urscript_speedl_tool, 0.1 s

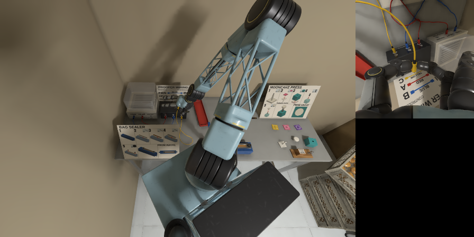R -1 870 645, -40 89 21, -88 -44 19, 8, tips 0 -17 158, 30 118 163, 0 14 160, -30 124 157. Base. Head -32 57. Camera 1094, 0 84 54, 100 0 0

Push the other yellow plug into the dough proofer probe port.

speedl(in_tool([0.043, 0.108, 0.095, -0.17, 0.04, -0.18]), a=5)
rq_move(255)
set_thumb([0.000, 0.000, 0.000])
set_index([0.000, 0.000, 0.000])
set_middle([0.000, 0.000, 0.000])
set_ring([0.000, 0.000, 0.000])
set_base([0.000, 0.000, 0.00])
set_head([0.00, 0.00])
